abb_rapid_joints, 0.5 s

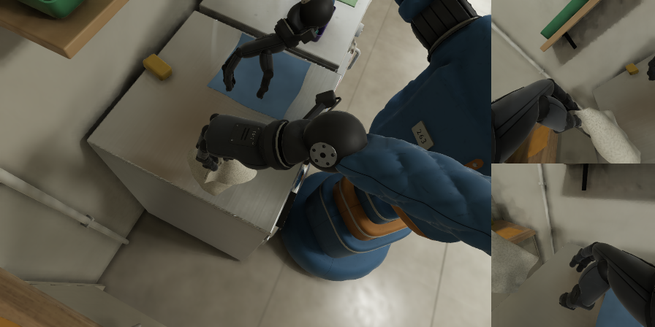R joints 130 78 -124 135 50 -58 115, 501 -292 1044, 32 48 -82, 84 -55 1, 57, tips 17 10 124, 27 83 125, 6 84 124, -16 84 121. L joints 134 0 -123 71 -66 32 -149, 624 -99 1156, 17 -13 -98, -78 59 -21, 0, tips 17 -36 125, 24 -54 126, 6 -51 125, -13 -47 121. Torso joints 338. Camera 694 107 1618, -21 -34 -92, -94 32 9
T_ROB_R: MoveAbsJ [130.0,77.9,-123.8,134.5,50.3,-57.5,114.9], vmax, fine, tool0;
T_ROB_R: g_MoveTo 57.1;
T_ROB_R: Set_thumb [16.9,10.0,123.6];
T_ROB_R: Set_index [26.9,83.5,124.7];
T_ROB_R: Set_middle [5.6,83.7,124.3];
T_ROB_R: Set_ring [-15.9,83.8,121.1];
T_ROB_L: MoveAbsJ [133.7,0.4,-123.3,70.9,-66.4,32.2,-148.5], vmax, fine, tool0;
T_ROB_L: g_MoveTo 0.2;
T_ROB_L: Set_thumb [16.6,-35.7,124.8];
T_ROB_L: Set_index [24.1,-54.0,125.7];
T_ROB_L: Set_middle [5.6,-50.8,125.3];
T_ROB_L: Set_ring [-12.6,-47.2,121.1];
Set_torso [337.7];

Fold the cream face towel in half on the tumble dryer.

T_ROB_R: g_MoveTo 57.4;
T_ROB_R: Set_thumb [17.0,9.8,123.5];
T_ROB_R: Set_index [26.8,83.7,124.7];
T_ROB_R: Set_middle [5.6,83.8,124.3];
T_ROB_R: Set_ring [-15.8,84.0,121.1];
T_ROB_L: MoveAbsJ [133.7,0.4,-123.3,70.8,-66.4,32.2,-148.6], vmax, fine, tool0;
T_ROB_L: g_MoveTo 0.0;
T_ROB_L: Set_thumb [22.2,-74.3,106.1];
T_ROB_L: Set_index [21.9,-31.5,115.5];
T_ROB_L: Set_middle [5.6,-39.4,118.9];
T_ROB_L: Set_ring [-13.0,-47.2,121.1];
